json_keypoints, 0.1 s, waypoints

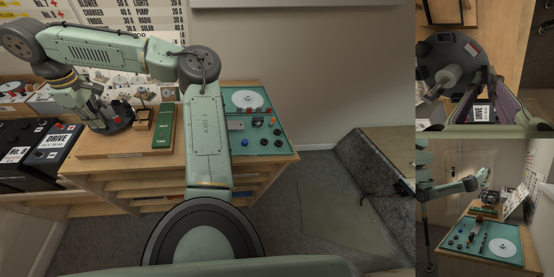R 611 352 106, 0 0 -100, -100 1 0, 9. Base. Head -3 52. Camera 231 -4 468, 62 -4 -78, -6 -100 0
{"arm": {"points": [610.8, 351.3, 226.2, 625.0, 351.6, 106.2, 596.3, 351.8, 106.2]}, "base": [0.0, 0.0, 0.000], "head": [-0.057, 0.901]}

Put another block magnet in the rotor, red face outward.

{"arm": {"points": [612.6, 351.3, 226.2, 634.6, 351.8, 106.3, 590.7, 351.4, 106.2]}, "base": [0.2, 0.6, 0.000], "head": [-0.055, 0.899]}
